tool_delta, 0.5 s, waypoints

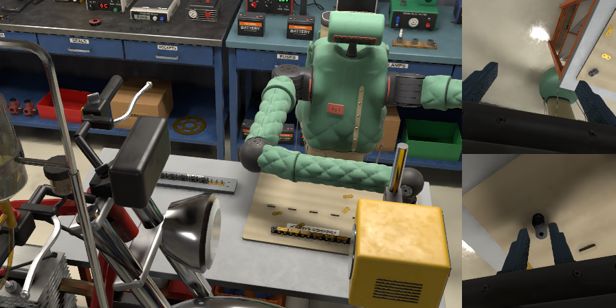R 508 1300 1293, 0 100 0, -88 0 47, 28. L 809 1064 1406, 0 100 0, -99 0 12, 110. Base. Camera 1342, -1 60 80, 100 1 0

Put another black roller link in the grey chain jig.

R502501516500500499500 L500500500 B500500500
